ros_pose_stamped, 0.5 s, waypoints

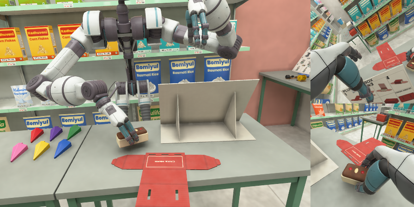R 672 31 61, -14 38 -91, 94 34 0, 51, tips 21 21 153, 30 92 155, 6 93 154. L 602 320 434, 0 0 -100, -100 0 0, 119, tips 21 13 152, 30 -130 154, 6 -130 154. Base. Camera 1401 107 463, -94 4 -34, 7 100 -6
right_pose: {position: {x: 0.6717, y: 0.0307, z: 0.0613}, orientation: {x: -0.561, y: -0.802, z: -0.120, w: 0.170}}
right_gripper: {position: 0.0511}
right_thumb: {thumb_x: 0.0214, thumb_y: 0.0212, thumb_z: 0.1532}
right_index: {index_x: 0.0298, index_y: 0.0924, index_z: 0.1548}
right_middle: {middle_x: 0.0060, middle_y: 0.0930, middle_z: 0.1544}
left_pose: {position: {x: 0.6017, y: 0.3203, z: 0.4341}, orientation: {x: 0.707, y: -0.707, z: 0.000, w: 0.000}}
left_gripper: {position: 0.1190}
left_thumb: {thumb_x: 0.0213, thumb_y: 0.0135, thumb_z: 0.1519}
left_index: {index_x: 0.0299, index_y: -0.1296, index_z: 0.1536}
left_middle: {middle_x: 0.0058, middle_y: -0.1301, middle_z: 0.1545}
base: {forward: 0.0000, left: 0.0000, turn_left: 0.000}

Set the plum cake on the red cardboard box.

right_pose: {position: {x: 0.7595, y: 0.0808, z: 0.0692}, orientation: {x: -0.679, y: -0.704, z: -0.146, w: 0.147}}
right_gripper: {position: 0.0364}
right_thumb: {thumb_x: 0.0225, thumb_y: 0.0352, thumb_z: 0.1513}
right_index: {index_x: 0.0297, index_y: 0.0829, index_z: 0.1534}
right_middle: {middle_x: 0.0061, middle_y: 0.0876, middle_z: 0.1532}
left_pose: {position: {x: 0.6014, y: 0.3204, z: 0.4341}, orientation: {x: 0.707, y: -0.707, z: 0.000, w: 0.000}}
